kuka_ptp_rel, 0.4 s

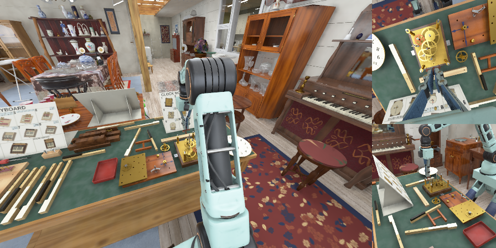R joints 10 29 -3 80 2 71 -10, 563 -119 160, 0 0 -100, 6 100 0, 6. Torso joints 230. Base. Camera 2 103 603, 76 -30 -58, -37 -93 0

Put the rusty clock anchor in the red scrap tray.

PTP_REL {A1 -4.14, A2 -3.30, A3 0.79, A4 -1.11, A5 -0.55, A6 4.41, A7 5.01}
GRIP(0.0)
